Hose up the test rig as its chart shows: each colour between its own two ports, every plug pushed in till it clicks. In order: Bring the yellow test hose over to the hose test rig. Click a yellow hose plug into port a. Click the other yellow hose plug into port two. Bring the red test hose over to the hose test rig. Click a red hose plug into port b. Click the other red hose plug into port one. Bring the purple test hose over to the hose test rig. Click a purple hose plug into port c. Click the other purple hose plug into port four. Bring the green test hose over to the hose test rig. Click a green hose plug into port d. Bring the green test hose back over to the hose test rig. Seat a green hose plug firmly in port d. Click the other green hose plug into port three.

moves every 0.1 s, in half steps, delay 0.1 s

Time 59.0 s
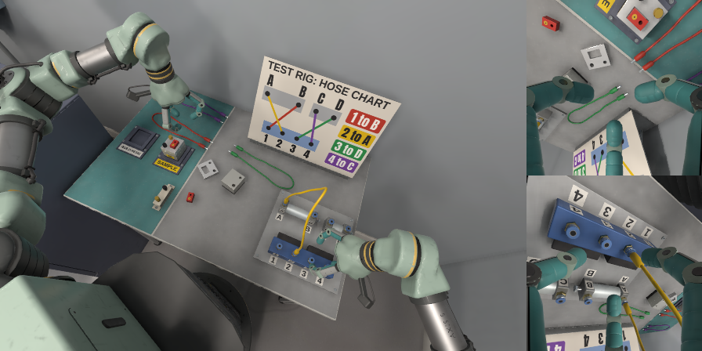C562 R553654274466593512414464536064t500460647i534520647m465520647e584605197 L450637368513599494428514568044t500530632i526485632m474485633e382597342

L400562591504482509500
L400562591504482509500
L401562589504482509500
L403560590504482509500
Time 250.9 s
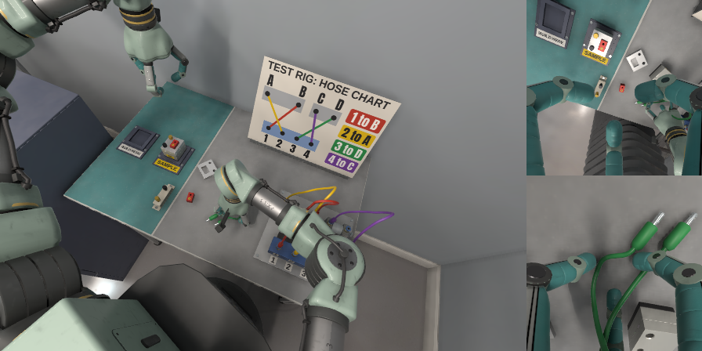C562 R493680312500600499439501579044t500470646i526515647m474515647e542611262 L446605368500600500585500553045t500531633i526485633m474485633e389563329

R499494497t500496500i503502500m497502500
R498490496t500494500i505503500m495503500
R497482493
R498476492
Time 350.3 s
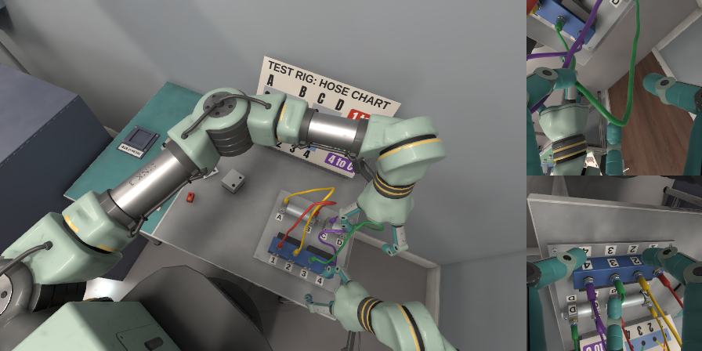C562 R551657253473593525433463565067t500459646i535520647m462522646e601593178 L569616283522594475567504574072t500541644i542476643m464479644e489576315

L480434513
L479426515
L478420517i499500500
L478422519
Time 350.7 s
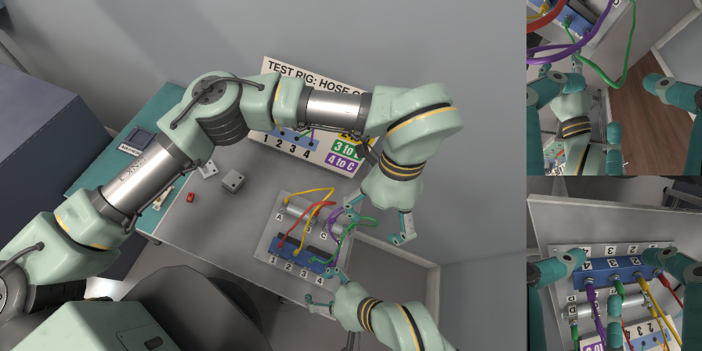C562 R551657253473593525433463565065t500459646i535520647m465521647e601593178 L566604285522594475567504574066t500541644i535480643m464479644e487568315

L480438516
L485458512
L491478506
L494490501
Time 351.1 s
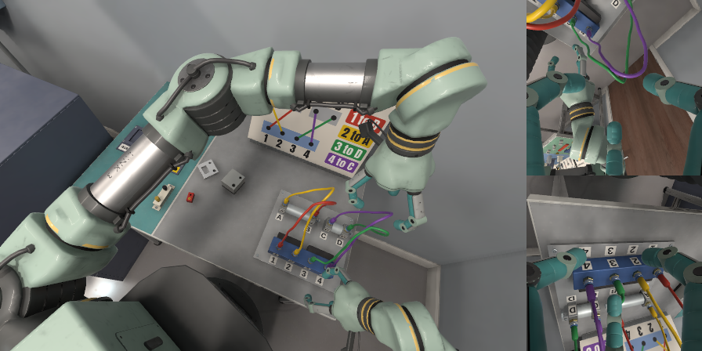C562 R551657253473593525433463565065t500459646i535520647m465521647e601593178 L564594288523594475567504574066t500541644i535480643m464479644e484561315

hold
hold
hold
hold
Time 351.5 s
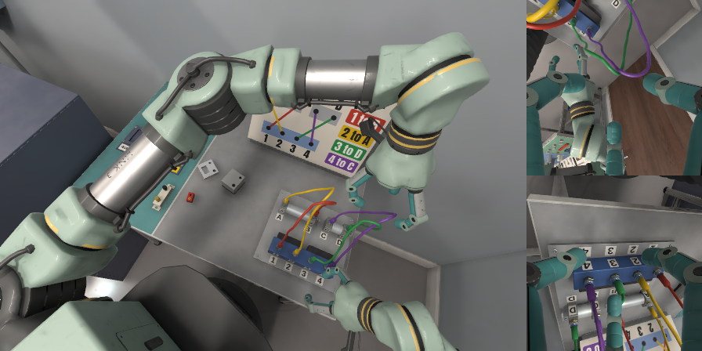C562 R551657253473593525433463565065t500459646i535520647m465521647e601593178 L564594288522594475567504574066t500541644i535480643m464479644e484560314

R503492495t500493500i506504500m494503500 L489494503t500507503i506496503m494496503
R513488491t500488500i511506500m490506500 L480488506502500501500t500511503i510494503m491494503
R529478480 L464480513505500503500
R543470473 L446470518509500508500
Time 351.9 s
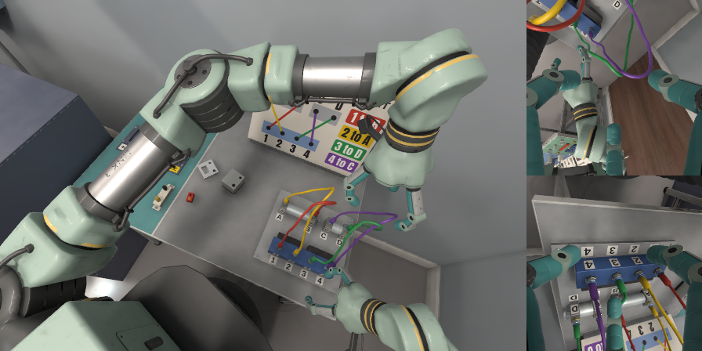C562 R553656252473593525433463565080t500451647i541524647m459524647e601593176 L562593289522594475567504574082t500549646i542476646m458475647e483559315

R556458464 L427460522511500509500m498499500
R562452461 L416452525512500510500t500501500
R562454466 L417456526512500510500
R554460470 L426462524511500512500
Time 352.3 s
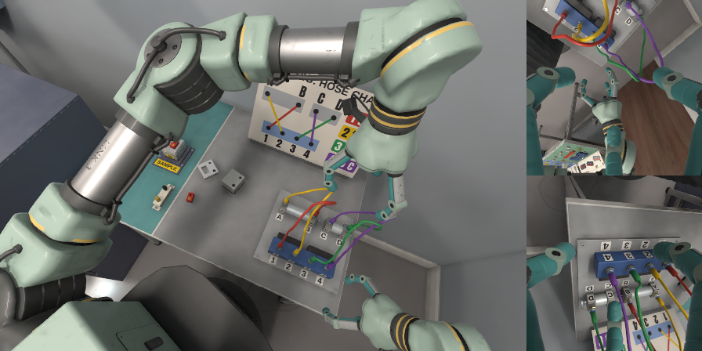C562 R563649246473593526434463565089t500448646i545526647m455526647e600590166 L550586293517597482567502574088t500552646i545474646m455474647e475553318

R542472479499500502500 L444472517508500510500
R527480487 L463480510
R511490493
R502494497 L490494501
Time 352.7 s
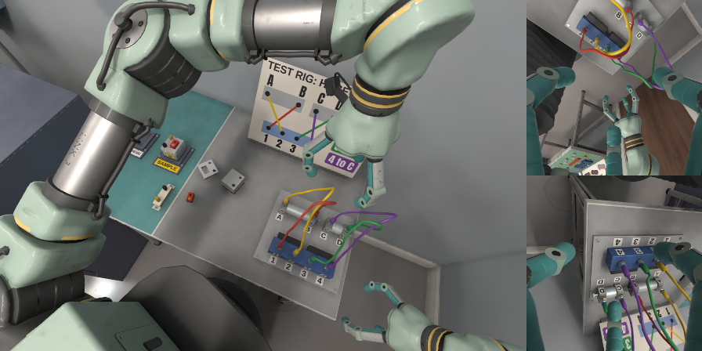C562 R571644242473593525434463565089t500448646i545526647m455526647e598588158 L541581296512598486567502574088t500552646i545474646m455474647e468547318

hold
hold
hold
hold
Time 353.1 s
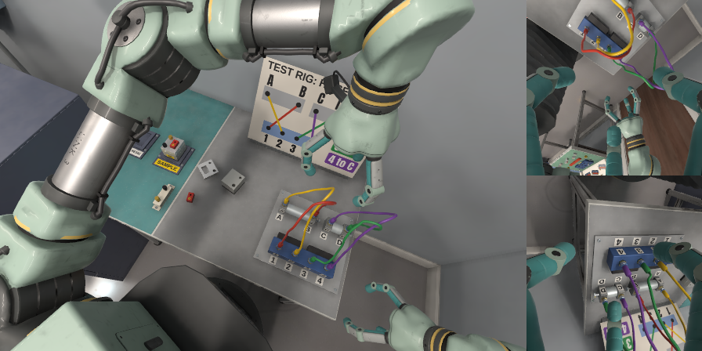C562 R571644242473593525434463565089t500448646i545526647m455526647e598588158 L540581297512598486567502574088t500552646i545474646m455474647e468546319

hold
hold
hold
hold
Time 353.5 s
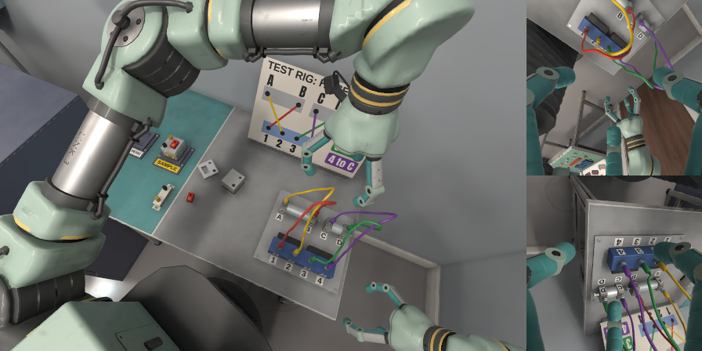C562 R571644242473593525434463565089t500448646i545526647m455526647e598588158 L540581297512598486567502574088t500552646i545474646m455474647e468546319

done
